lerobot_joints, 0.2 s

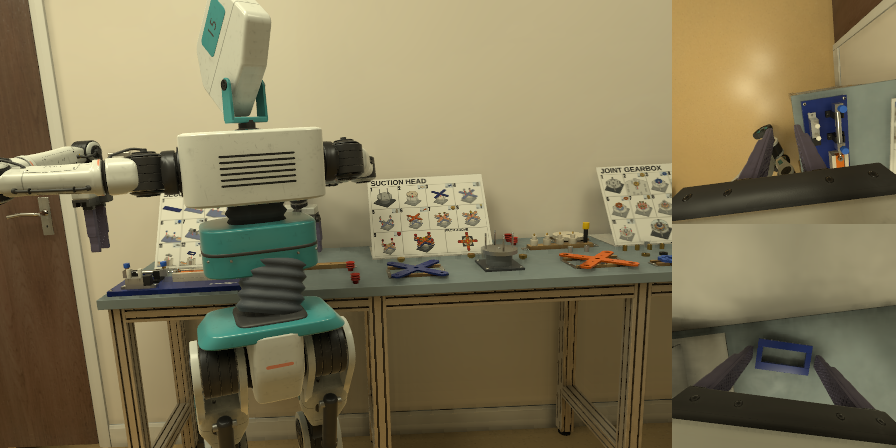R joints 80 31 -91 68 -103 79 -109, 602 -242 22, 12 -8 -99, -54 -84 0, 112. L joints 84 93 -72 126 -83 99 -74, 311 403 168, 0 0 -100, 95 -31 0, 38. Torso joints 366. Base. Camera -1137 151 434, 94 -28 -18, -30 -95 -5
{"right_j1.pos": 80.4, "right_j2.pos": 31.2, "right_j3.pos": -90.9, "right_j4.pos": 67.5, "right_j5.pos": -103.1, "right_j6.pos": 78.7, "right_j7.pos": -108.8, "right_grip.pos": 87, "left_j1.pos": 83.8, "left_j2.pos": 92.9, "left_j3.pos": -72.1, "left_j4.pos": 126.2, "left_j5.pos": -82.7, "left_j6.pos": 99.0, "left_j7.pos": -74.4, "left_grip.pos": 30, "t1.pos": 366.0, "forward.pos": 0.0, "left.pos": 0.0, "turn_left.pos": 0.0}

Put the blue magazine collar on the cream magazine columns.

{"right_j1.pos": 80.4, "right_j2.pos": 31.2, "right_j3.pos": -90.9, "right_j4.pos": 67.5, "right_j5.pos": -103.1, "right_j6.pos": 78.7, "right_j7.pos": -108.8, "right_grip.pos": 56, "left_j1.pos": 83.8, "left_j2.pos": 92.9, "left_j3.pos": -72.1, "left_j4.pos": 126.2, "left_j5.pos": -82.7, "left_j6.pos": 99.0, "left_j7.pos": -74.4, "left_grip.pos": 30, "t1.pos": 366.0, "forward.pos": 0.0, "left.pos": 0.0, "turn_left.pos": 0.0}
